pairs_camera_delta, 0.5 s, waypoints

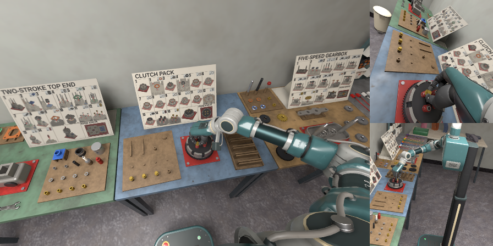R 57 88 712, 1 60 80, -92 -31 23, 1, tips 14 35 124, 16 57 125, 6 44 68, -10 40 60, -21 40 54. Base. Head -11 53. Camera 1526, 0 -60 -80

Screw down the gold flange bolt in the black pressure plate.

position x=+0 y=+0 z=-1 rotation rx=+0.6 ry=+33.4 rz=+45.3 grip=-1 thumb thumb_x=+3 thumb_y=+10 thumb_z=-3 index index_x=+2 index_y=-11 index_z=-4 middle middle_x=+0 middle_y=+1 middle_z=-4 ring ring_x=+0 ring_y=+2 ring_z=-3 little little_x=+0 little_y=+1 little_z=-2 | base forward=-1 left=+0 turn_left=+0.0
